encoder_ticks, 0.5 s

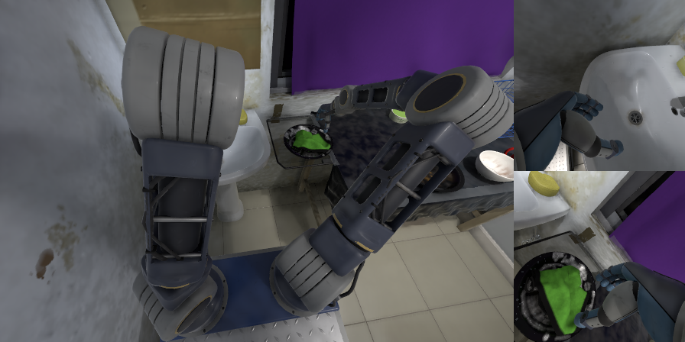R joints 62 43 46 99 -32 18 -7, 733 -367 917, 0 0 -100, 100 3 0, 61, tips 12 3 105, 18 76 106, 3 76 106, -11 76 102. L joints -51 22 -52 129 17 17 113, 648 119 933, 62 -35 -70, 22 -78 58, 57, tips 12 -5 104, 18 -74 105, 3 -74 105, -10 -74 102. Torso joints 480. Camera 135 -11 1462, 59 -8 -81, -14 -99 0
2752,2537,2574,3171,1682,2250,1969,61,12,3,105,18,76,106,3,76,106,-11,76,102,1465,2300,1454,3515,2239,2239,3333,57,12,-5,104,18,-74,105,3,-74,105,-10,-74,102,480

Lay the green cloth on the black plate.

2768,2533,2590,3170,1689,2264,1958,69,12,-2,105,18,80,106,3,81,106,-11,81,102,1464,2300,1454,3515,2239,2238,3334,57,12,-5,104,18,-74,105,3,-74,105,-10,-74,102,480
